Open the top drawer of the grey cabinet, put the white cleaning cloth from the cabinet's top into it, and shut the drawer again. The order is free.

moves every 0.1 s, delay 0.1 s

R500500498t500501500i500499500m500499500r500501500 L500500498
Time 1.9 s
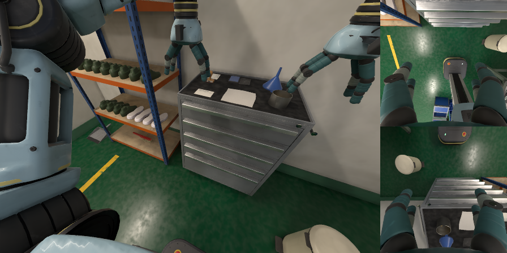C543 R584539326500600500409500541111t519434631i519566631m481566631r481434631e577511254 L497538355500600500591500459112t519566631i519434631m481434631r481566631e445506303

R500503500502500501500t500512500i500488500m500488500r500512500 L502500500501500500500
R499509504504500503500 L504502502502500499500
R499518509507500505500t500511500i500489500m500489500r500511500e521506494 L509504505504501498500e501506506
R499526514511500508500t500511499i500490499m500490499r500510499e532511491 L514506508506501496500e500507507
R498534519515500510500t500501500i500499500m500499500r500501500e541516488 L518508511509501495500
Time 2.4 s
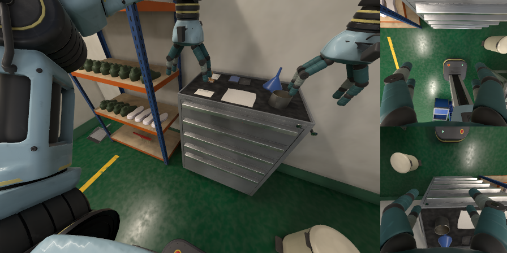C543 R584544329496600506409494541087t519449631i519552632m481552632r481448631e583512252 L499539357502600503591500458112t519566631i519434631m481434631r481566631e446507304

R497538521519500513500t500508501i500488501m500488501r500512501 L522509514511501494500
R495540522520502514500t500504500i500496500m500496500r500504500 L524510515512502494500
R493539521521503515500t500504499 L525511515512502493500e503508508
R493537519521505516500t500500499i500499499m500499499r500501499 L526511516512502493500e503510509
R492535518521506516500t500511500i500483499m500483499r500517499 L526511516512502493500
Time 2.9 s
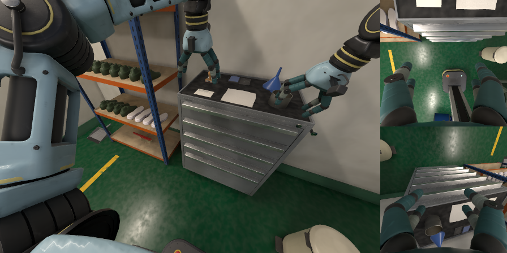C543 R581560339479593531414467538075t519455631i519546631m481546631r481454631e598519245 L509543364510598518590499456112t519566631i519434631m481434631r481566631e446509306

R493533516521507516500t500500501i500499500m500499500r500501500 L526511517513502493500
R493531515521508515500t500498500 L526512517513502493500
R494529513520509515500i500508500r500492500 L526513517513502492500
R495527512519510515500e520522486 L526513517512502492500
R496526511519511515500e517520487 L526514517512502493500
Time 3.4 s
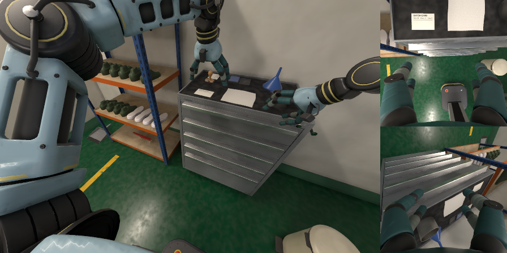C543 R578572346466574558428440535073t519455631i519544632m481544632r481456632e609528238 L520548372520592533589498454112t519566631i519434631m481434631r481566631e448511309

R497526510518512515500e514519490 L526514517512502493500
R499524510518514514500e510514492 L527515518513502493500
R500523508517515514500e506509496 L527516518513501493500
R500522508517515513500e499499501 L527516519513501493500
R501521506517515513500 L527517519512502493500
